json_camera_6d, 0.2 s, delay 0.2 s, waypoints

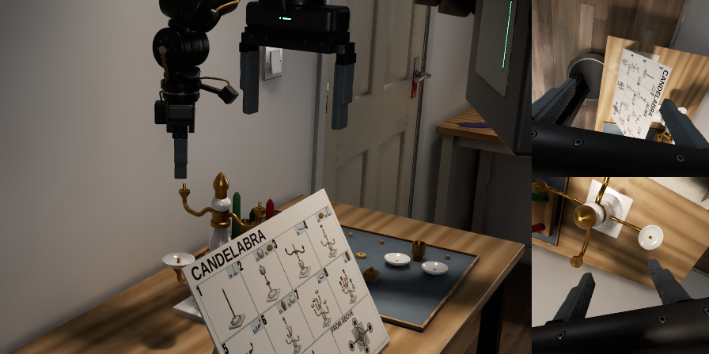R -150 -22 1365, -3 95 31, 8 31 -95, 71. L 32 -77 892, -3 95 30, -83 -19 52, 110. Camera 1507, 3 -95 -31
{"right": {"position": [-0.150, -0.022, 1.365], "rotation": [0.996, 0.006, 0.090, 0.084, 0.310, -0.947], "gripper": 0.071}, "left": {"position": [0.032, -0.077, 0.892], "rotation": [-0.554, 0.238, -0.798, -0.832, -0.188, 0.522], "gripper": 0.110}}

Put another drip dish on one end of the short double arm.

{"right": {"position": [-0.042, -0.037, 1.427], "rotation": [0.998, 0.014, 0.058, 0.051, 0.307, -0.950], "gripper": 0.071}, "left": {"position": [0.033, -0.077, 0.891], "rotation": [-0.554, 0.238, -0.798, -0.832, -0.189, 0.521], "gripper": 0.110}}
